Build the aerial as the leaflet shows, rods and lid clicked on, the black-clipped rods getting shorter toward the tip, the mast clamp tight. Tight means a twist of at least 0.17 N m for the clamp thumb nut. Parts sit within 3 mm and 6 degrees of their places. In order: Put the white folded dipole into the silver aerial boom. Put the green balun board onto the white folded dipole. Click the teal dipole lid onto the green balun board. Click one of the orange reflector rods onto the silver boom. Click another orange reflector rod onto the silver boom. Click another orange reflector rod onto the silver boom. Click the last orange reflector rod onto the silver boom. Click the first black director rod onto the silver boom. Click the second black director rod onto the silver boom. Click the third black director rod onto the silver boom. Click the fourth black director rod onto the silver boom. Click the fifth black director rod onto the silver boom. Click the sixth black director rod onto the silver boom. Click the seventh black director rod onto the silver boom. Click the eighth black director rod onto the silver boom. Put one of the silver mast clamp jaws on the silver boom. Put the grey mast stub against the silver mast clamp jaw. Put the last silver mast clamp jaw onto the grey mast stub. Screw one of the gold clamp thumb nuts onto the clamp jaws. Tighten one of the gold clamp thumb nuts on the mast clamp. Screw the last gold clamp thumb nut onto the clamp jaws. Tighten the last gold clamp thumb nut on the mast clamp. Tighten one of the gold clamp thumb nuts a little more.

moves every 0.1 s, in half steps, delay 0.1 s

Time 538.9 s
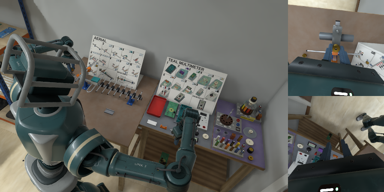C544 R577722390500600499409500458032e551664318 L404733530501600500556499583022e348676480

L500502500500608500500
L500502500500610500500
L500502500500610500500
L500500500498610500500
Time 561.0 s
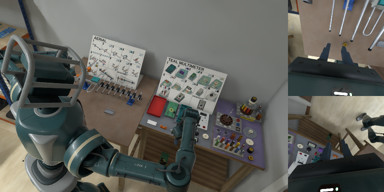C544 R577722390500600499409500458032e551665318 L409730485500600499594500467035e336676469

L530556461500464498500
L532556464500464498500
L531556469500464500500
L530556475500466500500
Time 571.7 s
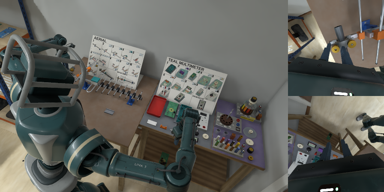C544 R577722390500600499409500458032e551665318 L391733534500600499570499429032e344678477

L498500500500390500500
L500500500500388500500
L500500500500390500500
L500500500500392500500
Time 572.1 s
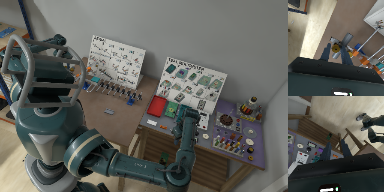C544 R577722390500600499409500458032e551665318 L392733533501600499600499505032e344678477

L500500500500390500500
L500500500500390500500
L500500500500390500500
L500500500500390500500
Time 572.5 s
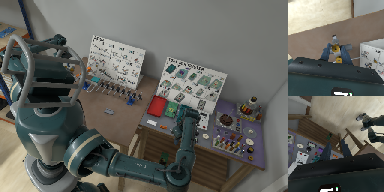C544 R577722390500600499409500458032e551665318 L392733534501600500565499576032e344678477

L500500500500390500500
L500500500500390500500
L500500500500398500485
L500500500500436500500
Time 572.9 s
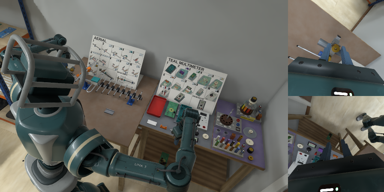C544 R577722390500600499409500458032e551665318 L392733535501600501488499599032e344678477

L500500500500486500500
L500500500502544500500e498492498
L500500500502588500500
L500500500500606500494
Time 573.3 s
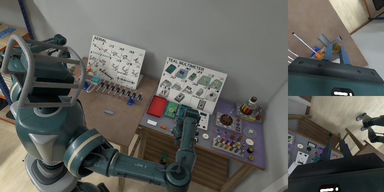C544 R577722390500600499409500458032e551664318 L392733535501600501474499597023e343678477

L500500502500610500500
L500500502500610500500
L500500502500610500500
L500500502500610500500
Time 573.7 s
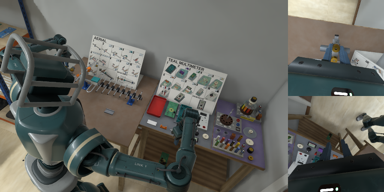C544 R576722390500600499409499458032e551664318 L392733534501600500552499585023e343678476

L500500502500608500500
L500500502500610500500
L500500500500610500500
L502500500500610500500
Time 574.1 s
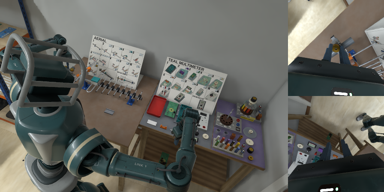C544 R576722390500600499409500458032e551664318 L392733533501600499598499520023e343678476

L502500500500610500500
L502500500500610500500
L502500500500610500500
L502500502500608500500
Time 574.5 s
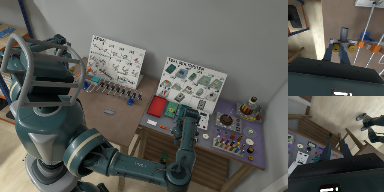C544 R576722390500600499409500458032e551664318 L391733533500600498581499441023e343678476

L502500502500610500500
L502500502500610500500
L502500502500610500500
L502500502500612500500
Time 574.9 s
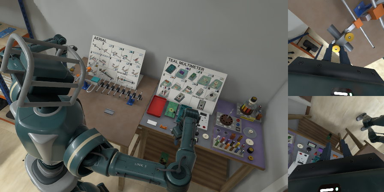C544 R576722390500600499409500458032e551664318 L390733534499600499513499401023e344678477

L502500502500610498500
L502500500500608498500
L502500500500608500500
L502500500500610500500
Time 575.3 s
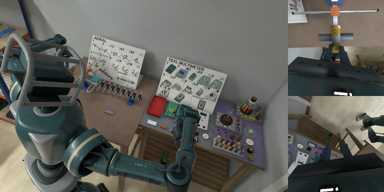C544 R576722390500600499409500458032e551664318 L391733535499600500435499424022e344678477

L502500500500610500500
L502500500500608500500
L502500500500602500500
L502500500500566500500
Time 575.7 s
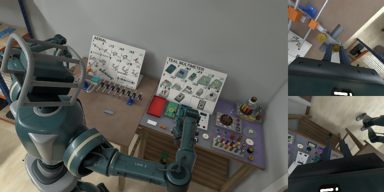C544 R576722390500600499409500458032e551664318 L391733535499600501400499495022e344678477

Re498500500 Le500492500
hold
hold
hold
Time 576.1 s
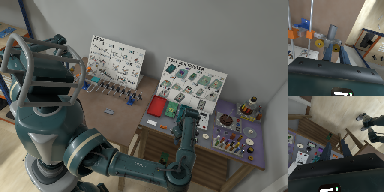C544 R576722390500600499409500458032e551664318 L392733535499600501403499524022e344677477

L502500500500500500515
L502498500500492500509
L500500500500454500500
L498500498500414500500
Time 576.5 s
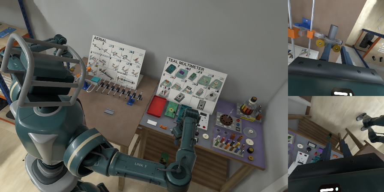C544 R577722390500600499409500458032e551664318 L392733535499600501402499519031e344677477

L498500500500394500500
L500500500500390500500
L500500500500390500500
L500500500500390500500
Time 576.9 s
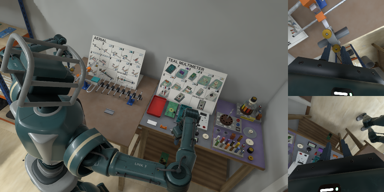C544 R577722390500600499409500458032e551664318 L391733535498600500417499444031e344678477

L500500500500388500500
L500500500500390500500
L500500500500390500500
L500500502500392500500
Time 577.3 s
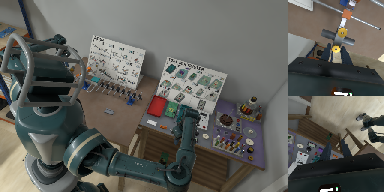C544 R577722390500600499409500458032e551664318 L391733534499600499486499401031e343678477

L500500502500390500500
L500500500500390500500
L500500500500392500500
L498500500500392500500
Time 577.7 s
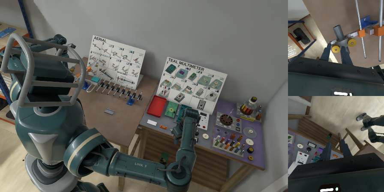C544 R577722390500600499409500458032e551664318 L391733534500600499563499423031e344678477

L500500500500392500500
L500500500500392500500
L500500500500390500500
L500502500500388500500
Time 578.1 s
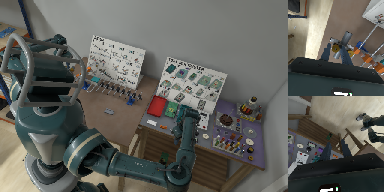C544 R577722390500600499409500458032e551664318 L392733533501600499600499493031e344678477

L500502500500390500500
L500500500500392500500
L500500498500390500500
L500500498500390500500
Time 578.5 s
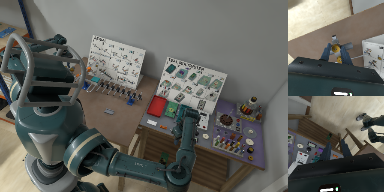C544 R577722390500600499409500458032e551664318 L392733534501600500572500569031e344678477

L500500500500390500500
L500500500500390500500
L500500500502392500500
L500500500502398500485
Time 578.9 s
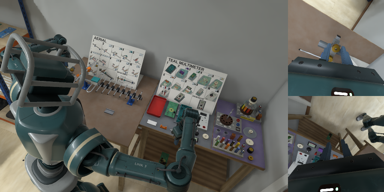C544 R577722390500600499409500458032e551664318 L393734534501600500499500600031e344678477

L498498500500436500500
L498498500500484500500
L500498500500542500500
L500498500500588500500
